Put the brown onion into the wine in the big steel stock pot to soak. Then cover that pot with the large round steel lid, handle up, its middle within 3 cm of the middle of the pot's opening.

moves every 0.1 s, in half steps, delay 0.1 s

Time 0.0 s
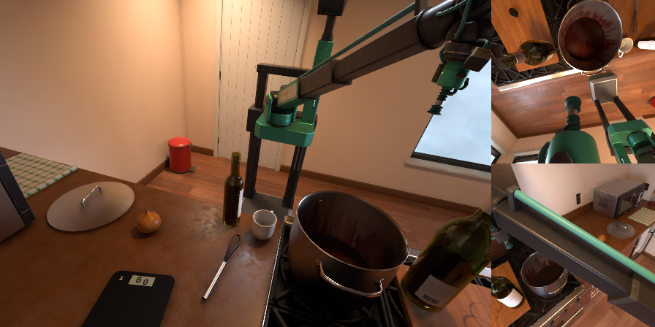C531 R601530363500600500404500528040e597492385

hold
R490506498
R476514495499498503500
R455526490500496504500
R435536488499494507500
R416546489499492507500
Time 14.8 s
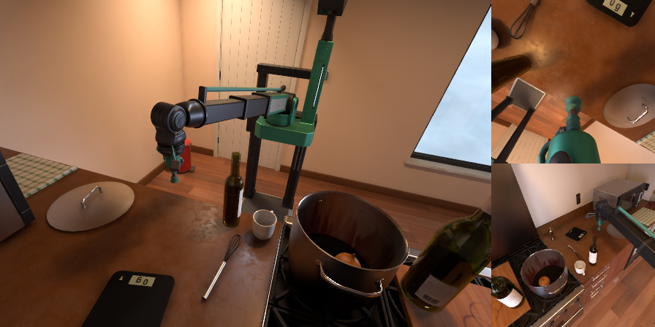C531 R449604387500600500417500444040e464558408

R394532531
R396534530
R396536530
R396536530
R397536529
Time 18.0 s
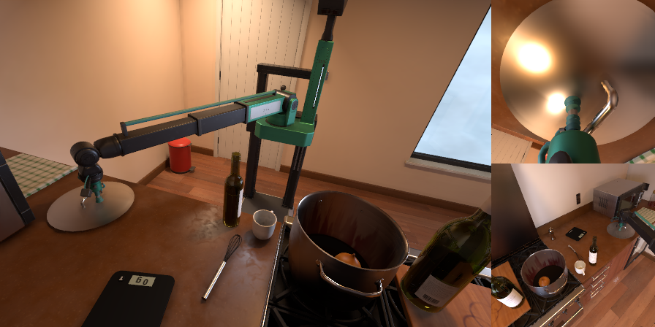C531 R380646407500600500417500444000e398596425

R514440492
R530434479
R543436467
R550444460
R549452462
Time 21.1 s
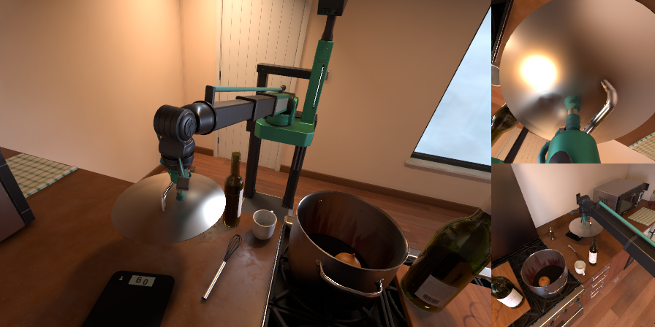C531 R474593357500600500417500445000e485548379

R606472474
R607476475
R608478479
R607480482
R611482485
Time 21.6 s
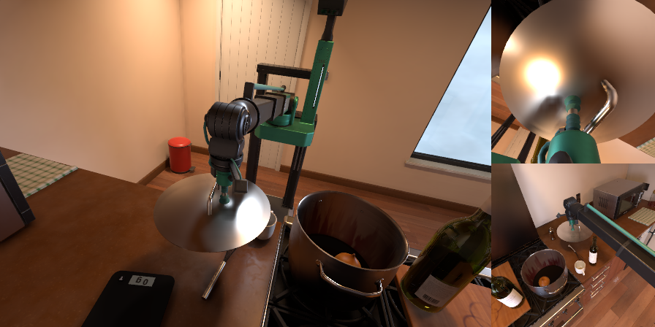C531 R504587350500600500417500445000e510544373

R611484487
R611488491
R614490492
R611492497
R614494498
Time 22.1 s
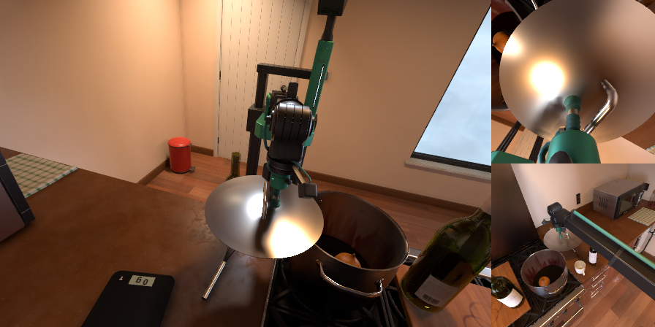C531 R530585347500600500417500445000e536541371

R612498504
R615500507
R613504512
R611508513
R601514515
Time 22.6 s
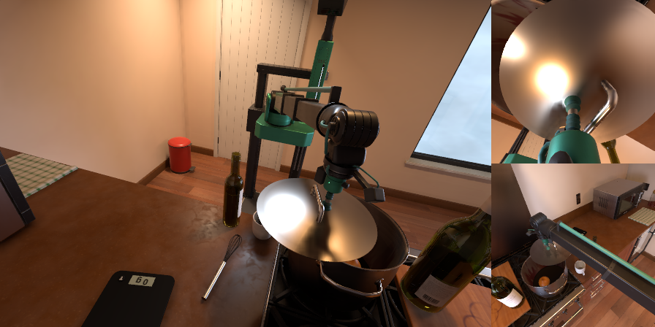C531 R560585348500600500417500444000e562543373

R596516517
R574516517
R551512514
R532510509
R518508506
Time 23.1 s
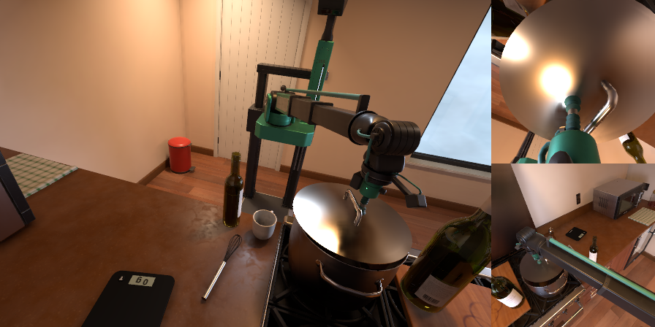C531 R579590352500600500417500444000e578547376

hold
hold
hold
hold
R501508502
R501520502
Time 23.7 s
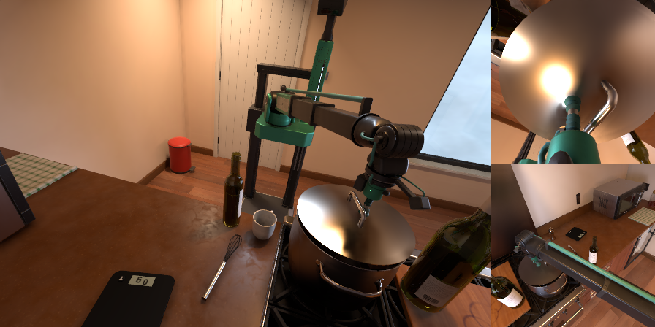C531 R581591352500600500417500444000e578548377

R501524502
R500518500
R500510500
R500508500
R500506500
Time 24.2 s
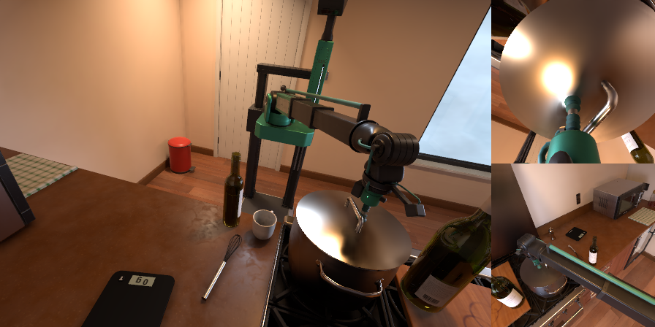C531 R581596352500600500417500444000e579552377

R500506500
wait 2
R498500501
R499494503
R497498503
R497504503
R499506503
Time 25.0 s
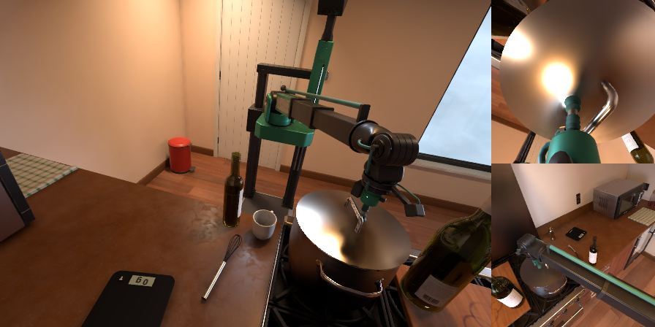C531 R581596353500600500417500444000e579552377

hold
hold
R499500503500500500530
hold
hold
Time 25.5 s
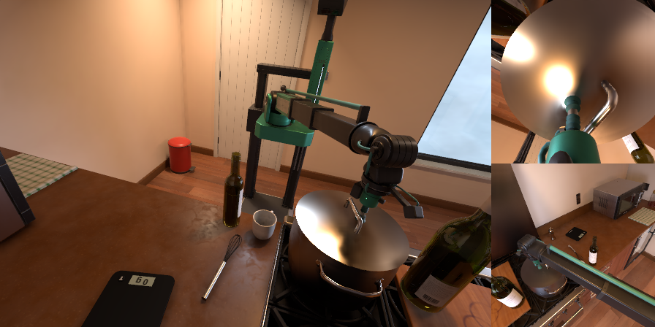C531 R581597353499600500417500444000e579553377

hold
hold
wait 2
R500500500
R500498500
R500486500
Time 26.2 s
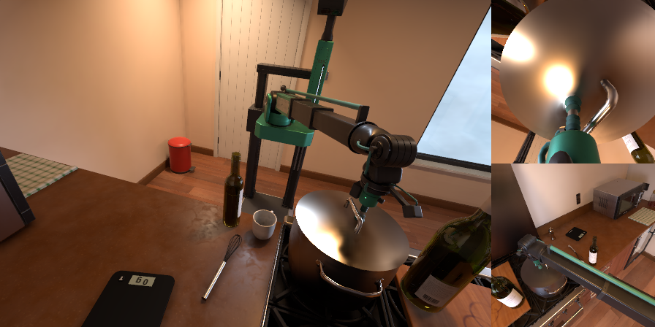C531 R580597353500600500417500444040e579553377

R500468500
R500442500
R500420500
R500408500
R500408500
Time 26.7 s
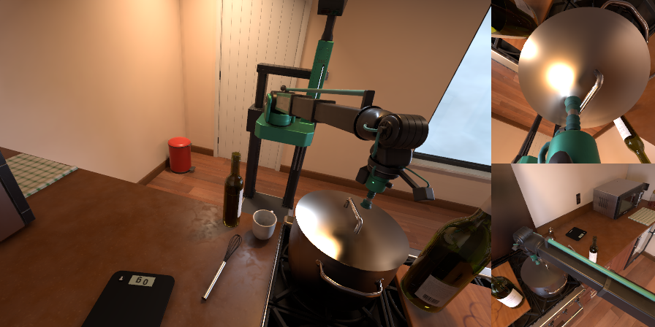C531 R581581353500600500417500444040e579539377

R500426500
R500446500
R500474500
hold
hold
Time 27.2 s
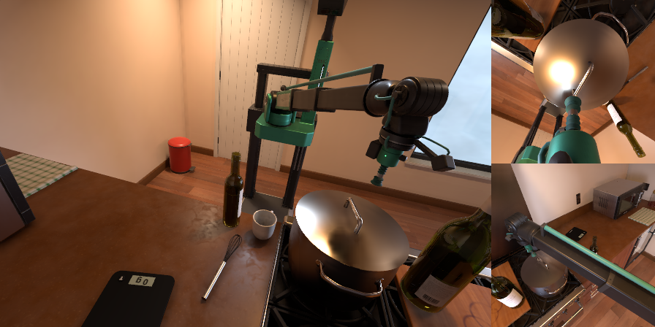C531 R581569353500600500417500444040e579528377

hold
R500500500
hold
hold
hold
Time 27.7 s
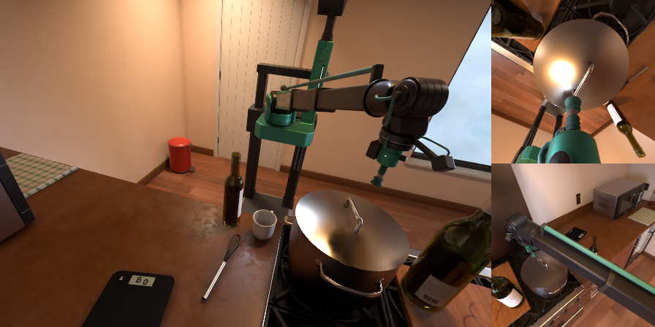C531 R581570353500600500417500444040e579528377

hold
hold
hold
hold
hold
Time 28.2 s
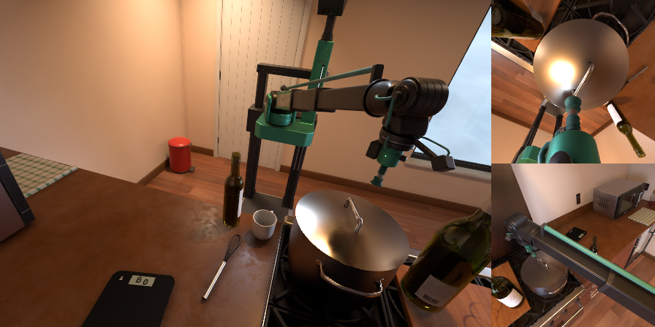C531 R581570353500600500417500444040e579528377

done
